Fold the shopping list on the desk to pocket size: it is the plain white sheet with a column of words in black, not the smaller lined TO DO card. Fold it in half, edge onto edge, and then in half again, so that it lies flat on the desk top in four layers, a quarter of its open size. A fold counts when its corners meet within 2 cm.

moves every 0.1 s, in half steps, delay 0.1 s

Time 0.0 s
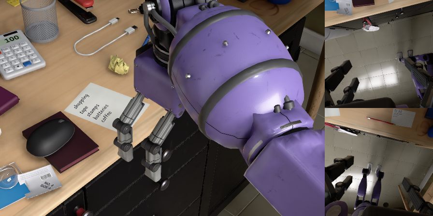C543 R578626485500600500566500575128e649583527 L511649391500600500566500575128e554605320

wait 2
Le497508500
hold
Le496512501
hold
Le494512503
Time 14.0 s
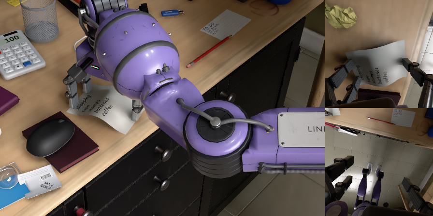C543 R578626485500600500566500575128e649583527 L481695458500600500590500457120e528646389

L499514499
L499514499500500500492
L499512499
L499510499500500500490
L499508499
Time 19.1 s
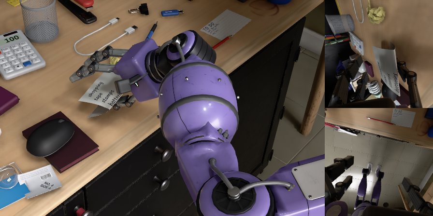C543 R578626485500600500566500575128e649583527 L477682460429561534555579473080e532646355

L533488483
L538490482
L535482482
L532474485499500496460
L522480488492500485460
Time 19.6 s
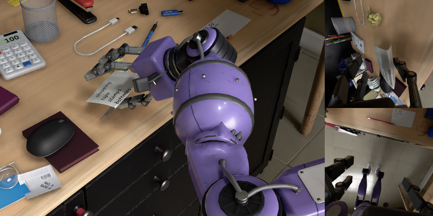C543 R578626485500600500566500575128e649583527 L486677456429561534555579473080e533641350

L513486494489500475460
L507488496486500470500
L510490496485500468460
L512492495484500471460
L512494495484500471468
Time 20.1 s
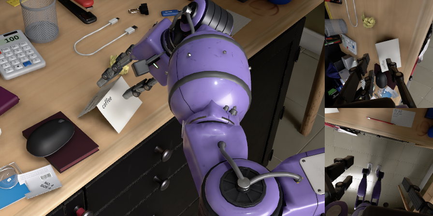C543 R578626485500600500566500575128e649583527 L490673454447580526573559465023e531637356

L510494496486500470500
L510494496486500470500
L512496495486500470500
L512496495486500470500
L510496493484500471500
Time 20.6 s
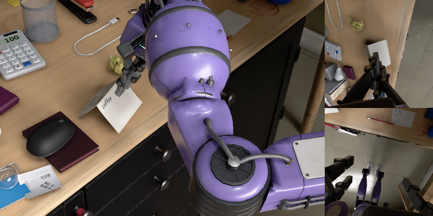C543 R578626485500600500566500575128e649583527 L493672452473595514586531459000e528637366

L510498496484500471500e494492541
L510500496484500471500e494482541
L512500495486500472500e495480534
L507498496492500483500e498490521
Le500496506
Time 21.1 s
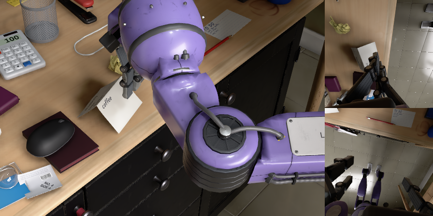C543 R578626485500600500566500575128e649583527 L496671451498600501590503456000e527634375

hold
hold
hold
hold
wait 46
L480498507499500499540e498488518
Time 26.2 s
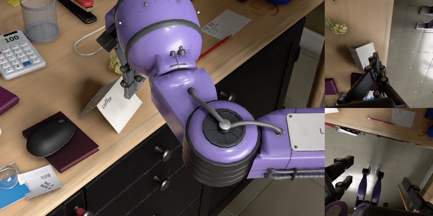C543 R578626485500600500566500575128e649583527 L496671451500600501590500456000e527633375

L461496516499498499540e499480528
L457498518500498500540e498484531
L462504515500500503540
L468510513500500503540
L473516511501500501532
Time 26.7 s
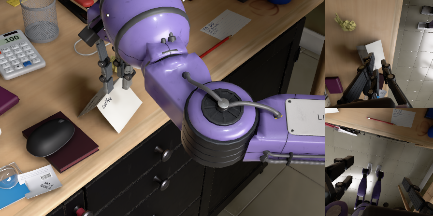C543 R578626485500600500566500575128e649583527 L488671454500600500590500457024e526630382

L478522509
L483526508500498500500
L488532505
L494534503500500503482
L497528500500500503500
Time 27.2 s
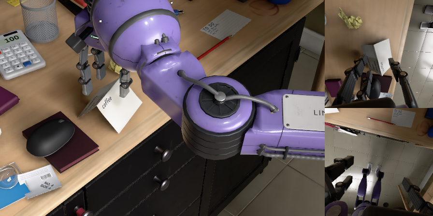C543 R578626485500600500566500575128e649583527 L482678457501600500590499457056e527633387

L499518499
hold
hold
L501500501500500500470
hold
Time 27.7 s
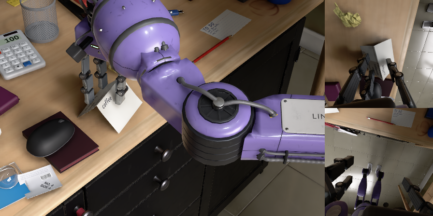C543 R578626485500600500566500575128e649583527 L482682456500600500590500457038e527635386

L500498500
hold
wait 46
L500500500500500500490
L500496500
L500492500
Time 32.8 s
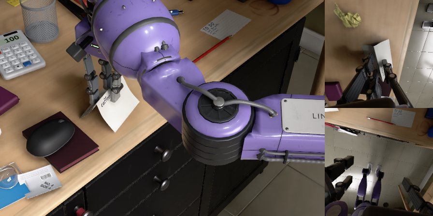C543 R578626485500600500566500575128e649583527 L482682456500600500590500457020e527634386

L499490501
L499490501501500501497
L496490501506500513500
L496490501511500525505
L497492500514500530500
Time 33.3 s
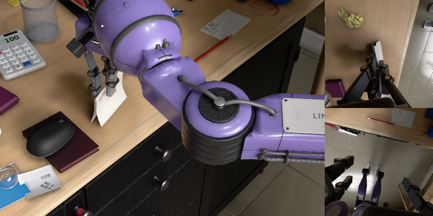C543 R578626485500600500566500575128e649583527 L481679457495600502590505458004e527634384

L497496500515500532500
L496500501515500532500
L497504503515500532500
L499506501516500529497e508496447
L499508499516500529500
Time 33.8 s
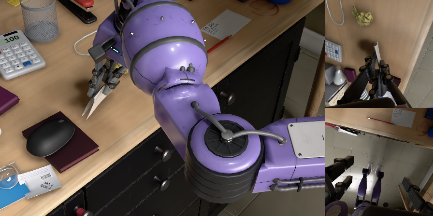C543 R578626485500600500566500575128e649583528 L480678457465593515584538461008e528634368

L499512499514500530500
L501516499515500532500
L504518499515500532508
L507520496514500530500
L510524496514502530500
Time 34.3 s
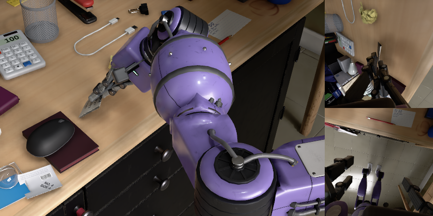C543 R578626485500600500566500575128e649583527 L481682457438573529566569469000e531636355

L512526495514502530500
L513524494509500519500
L512518495
L506510497
hold
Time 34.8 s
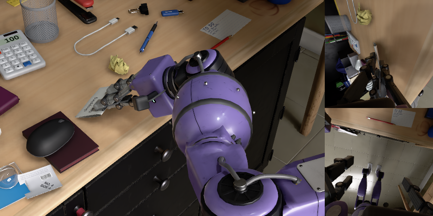C543 R578626485500600500566500575128e649583527 L484688456426558534553581475006e532640351

hold
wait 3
L500498503
hold
hold
hold
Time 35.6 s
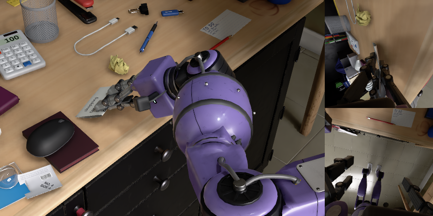C543 R578626485500600500566500575128e649583527 L484688456427559534553581475006e532640351

L500500500500500500521
hold
hold
hold
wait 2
L500496500500500500520
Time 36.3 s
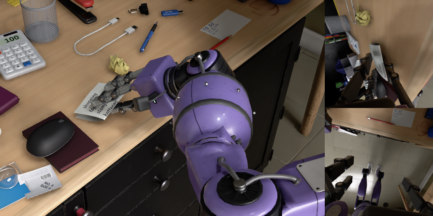C543 R578626485500600500566500575128e649583527 L484688456427559534553581475027e532640351

L497490500
L496486501500500500532
L496486501
L497486503500500500533
L497486503
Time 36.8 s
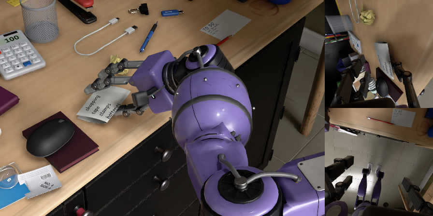C543 R578626485500600500566500575128e649583527 L483685456426559534553581475074e532639351

L499486501
L501486499
L507488496
L519492491
L526490487
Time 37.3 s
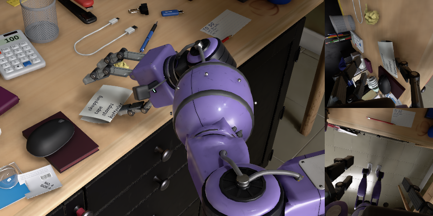C543 R578626485500600500566500575128e649583527 L485681455427559534553581475088e532637350

L528480486
L522476488496500493460
L513478494491500478460e497468508
L506480497486500470460
L506484497485500468460
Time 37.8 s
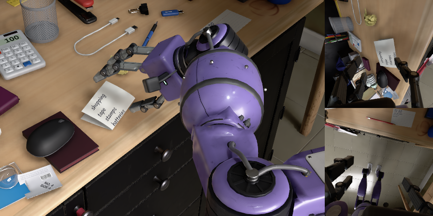C543 R578626485500600500566500575128e649583527 L490676453435570530563572470074e532630350

L506486497485500468460
L506488497485500468460
L507488499486500467460
L507490496485500468500
L507492496485500468500
